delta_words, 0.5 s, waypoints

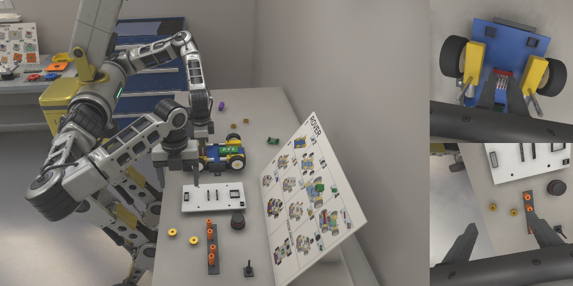R -111 570 606, 0 100 0, 100 0 5, 78. L -65 694 906, 0 100 0, -5 0 100, 17. Base. Camera 753, -2 59 81, 100 3 0

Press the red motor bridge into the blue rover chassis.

R right 1 tipaway 0 L up 7 tipaway 0 open 11 B500500500
